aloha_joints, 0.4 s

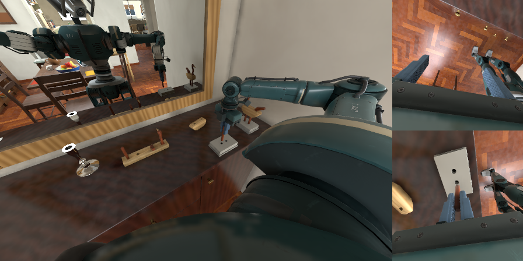R joints 65 91 -72 113 88 -83 -61, 349 -446 120, 0 1 -100, -99 13 0, 11. L joints 99 -6 75 111 76 102 73, 288 499 274, 0 0 -100, 0 -100 0, 110. Torso joints 510. Base. Head -41 42. Camera 92 -55 525, 56 -48 -67, -65 -76 0
[1.721, -0.111, 1.308, 1.937, 1.328, 1.774, 1.271, 1.00, 1.136, 1.586, -1.264, 1.964, 1.533, -1.446, -1.059, 0.10, 0.510, 0.000, 0.000, 0.000, -0.709, 0.733]

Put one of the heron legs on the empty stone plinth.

[1.721, -0.111, 1.308, 1.937, 1.328, 1.774, 1.271, 1.00, 1.112, 1.585, -1.282, 1.957, 1.516, -1.408, -1.062, 0.00, 0.511, 0.000, 0.000, 0.000, -0.708, 0.733]
